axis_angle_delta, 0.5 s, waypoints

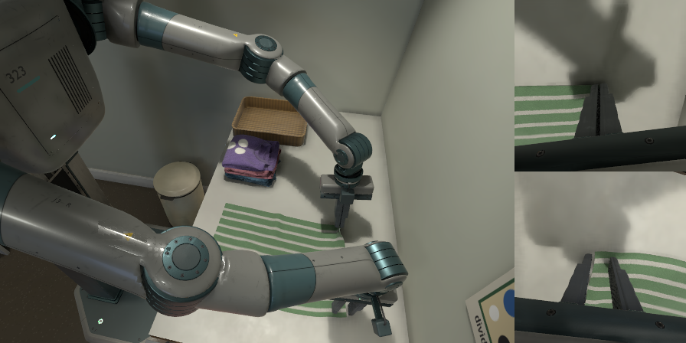R 775 -154 19, -4 3 -100, -100 -8 4, 28. L 761 82 34, 8 -11 -99, 99 9 7, 2. Base. Camera 623 -424 772, -14 66 -74, 98 19 -1

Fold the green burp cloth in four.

right position: -0.1 0.0 -0.8; rotation: -0.05 -0.96 0.27 0.1; gripper: 2.3
left position: 0.1 -0.1 -0.1; rotation: 0.91 -0.15 0.38 0.7; gripper: 0.0
base: 0.0 0.0 0.0
